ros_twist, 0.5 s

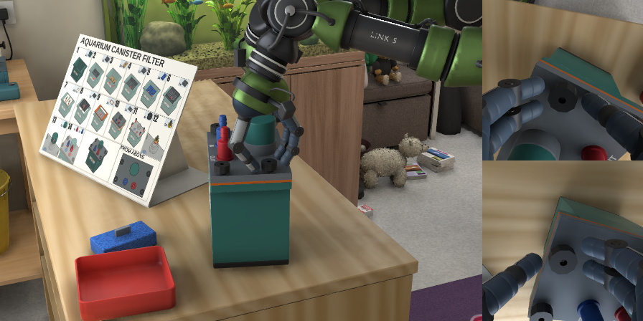R 635 -104 210, -1 15 -99, -46 88 14, 35, tips 0 -27 145, 12 25 146, -12 25 147. L 626 72 210, -11 -10 -99, 90 41 -14, 33, tips 0 26 145, 12 -24 146, -12 -25 146. Base. Camera 666 1128 672, 0 -92 -40, -100 0 -2

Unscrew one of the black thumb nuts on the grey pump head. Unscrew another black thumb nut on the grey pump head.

right_twist: {linear: {x: 0.001, y: 0.001, z: 0.001}, angular: {x: -0.01, y: -0.01, z: -0.58}}
right_gripper: {position: 0.034}
right_thumb: {thumb_x: 0.000, thumb_y: 0.000, thumb_z: 0.000}
right_index: {index_x: 0.000, index_y: 0.000, index_z: 0.000}
right_middle: {middle_x: 0.000, middle_y: 0.000, middle_z: 0.000}
left_twist: {linear: {x: 0.002, y: 0.000, z: 0.000}, angular: {x: 0.00, y: -0.01, z: -0.58}}
left_gripper: {position: 0.034}
left_thumb: {thumb_x: 0.000, thumb_y: 0.000, thumb_z: 0.000}
left_index: {index_x: 0.000, index_y: 0.000, index_z: 0.000}
left_middle: {middle_x: 0.000, middle_y: 0.000, middle_z: 0.000}
cmd_vel: {linear: {x: 0.000, y: 0.000}, angular: {z: 0.000}}
